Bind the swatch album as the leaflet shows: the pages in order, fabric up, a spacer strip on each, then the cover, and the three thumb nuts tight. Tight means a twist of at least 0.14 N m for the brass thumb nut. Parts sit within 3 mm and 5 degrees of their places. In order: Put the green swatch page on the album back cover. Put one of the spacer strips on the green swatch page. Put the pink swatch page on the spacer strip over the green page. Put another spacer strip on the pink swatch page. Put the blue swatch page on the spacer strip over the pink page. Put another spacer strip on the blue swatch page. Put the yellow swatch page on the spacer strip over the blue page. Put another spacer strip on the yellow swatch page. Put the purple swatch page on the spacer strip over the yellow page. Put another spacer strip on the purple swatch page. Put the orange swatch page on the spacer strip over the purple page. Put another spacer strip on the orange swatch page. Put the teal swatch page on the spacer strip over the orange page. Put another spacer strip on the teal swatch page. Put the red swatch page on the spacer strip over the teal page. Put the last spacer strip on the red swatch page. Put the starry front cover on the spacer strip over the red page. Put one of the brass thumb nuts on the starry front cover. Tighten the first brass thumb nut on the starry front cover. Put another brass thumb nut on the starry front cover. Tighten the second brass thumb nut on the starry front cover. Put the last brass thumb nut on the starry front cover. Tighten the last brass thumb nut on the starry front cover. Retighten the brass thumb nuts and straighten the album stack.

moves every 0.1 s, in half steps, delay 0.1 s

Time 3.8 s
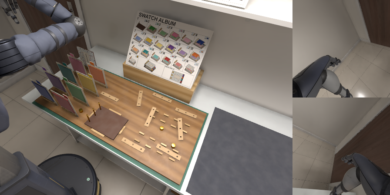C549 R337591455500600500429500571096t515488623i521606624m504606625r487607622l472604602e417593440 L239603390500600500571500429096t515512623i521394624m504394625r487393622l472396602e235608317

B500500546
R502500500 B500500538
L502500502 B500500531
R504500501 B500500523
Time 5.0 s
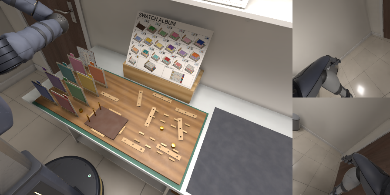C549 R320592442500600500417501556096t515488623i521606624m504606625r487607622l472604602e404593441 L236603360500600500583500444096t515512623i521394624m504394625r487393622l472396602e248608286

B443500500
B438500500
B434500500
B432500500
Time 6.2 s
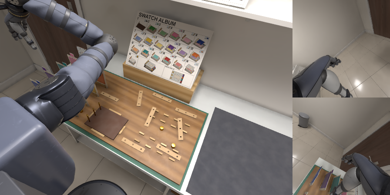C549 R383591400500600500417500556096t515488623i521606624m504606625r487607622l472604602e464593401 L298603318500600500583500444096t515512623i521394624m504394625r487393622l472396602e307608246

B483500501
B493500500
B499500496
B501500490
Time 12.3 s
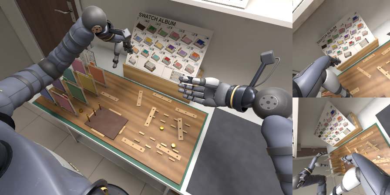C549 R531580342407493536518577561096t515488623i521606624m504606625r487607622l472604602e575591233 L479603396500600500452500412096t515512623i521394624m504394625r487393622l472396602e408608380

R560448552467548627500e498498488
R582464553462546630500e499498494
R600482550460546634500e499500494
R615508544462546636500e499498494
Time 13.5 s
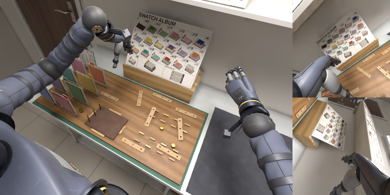C549 R595609358567544561447471579096t515488623i521606624m504606625r487607622l472604602e575591230 L479603396500600500452500412096t515512623i521394624m504394625r487393622l472396602e408608380

R513614449474550589500e500496498
R503600448475548579500e500498498
R493590449477546568500e500502500
R491574450478542558500e500500500
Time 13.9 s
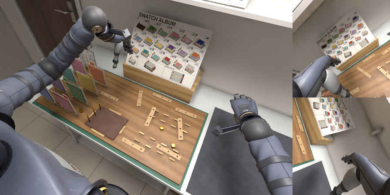C549 R596637344535591523507473596096t515488623i521606624m504606625r487607622l472604602e575591230 L479603396500600500452500412096t515512623i521394624m504394625r487393622l472396602e408608380

R488562454479536550500e500500500
R487548460481532540500e501496504
R486538468484526532500
R487526476489518523500
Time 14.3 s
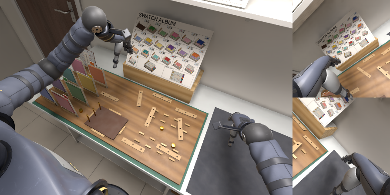C549 R593648335510599506534491594096t515488623i521606624m504606625r487607622l472604602e575591230 L479603396500600500452500412096t515512623i521394624m504394625r487393622l472396602e408608380

R490518483492512515500
R495510489495508509500
hold
hold
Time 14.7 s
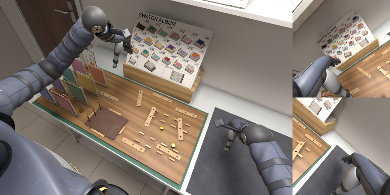C549 R591651331500600500542500591096t515488623i521606624m504606625r487607622l472604602e575591230 L479603396500600500452500412096t515512623i521394624m504394625r487393622l472396602e408608380

hold
Rm500499500
Ri498500500m500485500r500492501l500498501
Ri496500500m500453485r500462496l502480507
Ri495500500m501445465r502437471l505449498
Rm502459453r502447450l507438471
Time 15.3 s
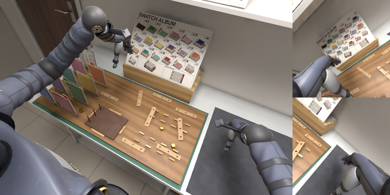C549 R591651331500600500542500591086t515488623i518605624m504572618r487580621l473591608e575591230 L479603396500600500452500412096t515512623i521394624m504394625r487393622l472396602e408608380

Ri498500500m502483465r502474452l505459452
Rr501496473l502486462
Rm501499495l500500485
Rl501500498
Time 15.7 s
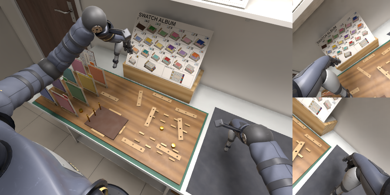C549 R591651331500600500542500591072t515488623i516605624m506544576r490540569l479538565e575591230 L479603396500600500452500412096t515512623i521394624m504394625r487393622l472396602e408608380

Rm500500499r500500499l501500498
Li501500500r500508501l500501501
Li502500500m501500500r500538496l502520507
Rl500501499 Li502500500m502500500r502563471l505552498
Lr502553450l507562471
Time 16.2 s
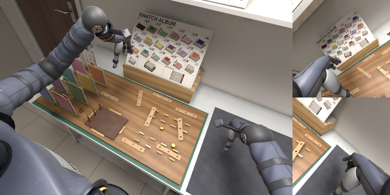C549 R591651331500600500542500591072t515488623i515606624m506544574r490540566l479538560e575591230 L479603396500600500452500412096t515512623i523395624m505394625r487434615l474421609e408608380

Lr502526452l505541452
Lr501504473
Ll500499483
hold
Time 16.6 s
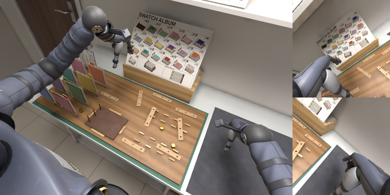C549 R591651331500600500542500591072t515488623i515606624m506544574r490540566l479539560e575591230 L479603396500600500452500412096t515512623i523394624m506394625r490460568l478462563e408608380

R497502510t500508502i500492502 L490504501t500492501i501511501m500508500r500500499l500500498
R490508527t500512501i500489501 L474510501t500488501i501515501m500512500e461496507
R483518554t500511501i500488501 L446522499t500488501i500513500m500512500e418488511
R470530585t500509499i500489494 L413532499t500488500i500511500m500512500e374480507
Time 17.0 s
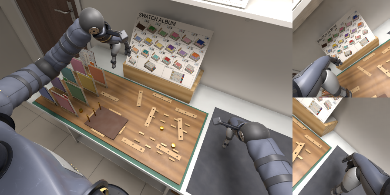C549 R590653335500600500542500591057t515497625i515596625m506544574r490540566l479539560e575592232 L476605396500600500452500412082t515503624i524407625m506403625r490460566l478461560e404608380

R464538604t500509493i500487487 L391542498t500487500i500512500m500512500e341472495
R465542612t500512486i501488483 L379548498t500487500i500512500m500512500e326466477
R468544607t501513488i500496497l500500499 L377550498t500488500i500512500m500512500e334480456
R469542593t500511496i500493499m500500498r500500498l500500498 L381550496500500498500t500489500i500512500m500512500
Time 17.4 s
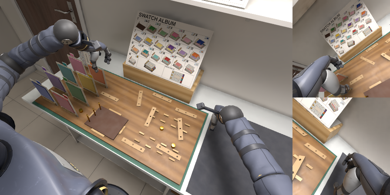C549 R583661358499600499542501591035t516511615i516579611m506544574r490540566l479539560e576599253 L452614395500600501452500412053t515488624i524422625m506418625r490460566l478461560e372603379

R476534571t500502494i500499496m500499500r500501500l500500499 L385552497t500491500i500505500m500512500
R486524547t499504497i500495497m500500499r500500499 L385556499502500500500t500491500i500505500m500505500
R493514523t500497495i500503496m500500501r500500501l500500501 L391556502502500500500t500497500i500503500m500505500
Rt500501500i500498499m500500499r500500499l501500500 L405552501t500497500
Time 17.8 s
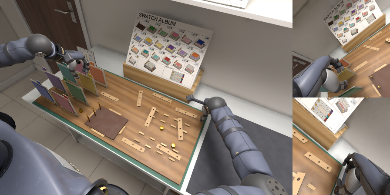C549 R578668371500600499542501591026t515518609i516576610m506543573r490540565l478539559e572604269 L427626395501600502452502412031t515476624i524431625m506430625r490460566l478461560e340598361

R500502500t501508499i502492496m500500497r500500497l501501498 L427540502500498498500t500497499i500502499m500503499
Rt500498499i500502499m500500501r500500501l500500501 L453526504t501489497i499506498m500506498r500500497l501499498
Rl500500501 L475514505t500498500i500501500m500502500r500500499l501500500
Rt500494499r500500502 L490508503t500494499i500503500m500503499r500500498l501499498
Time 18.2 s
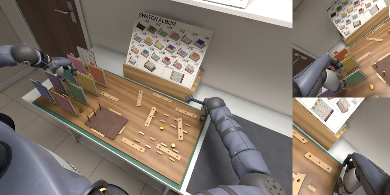C549 R578668372500600500542500591024t516520608i517574607m506543573r490540565l479539559e571605270 L413634395502600502453503412019t516470623i523436624m506435624r490460565l479461559e325582345

Lt499505501i500497501m500497501r500500502l500500501
hold
Lt500505501
L502506502t500502501
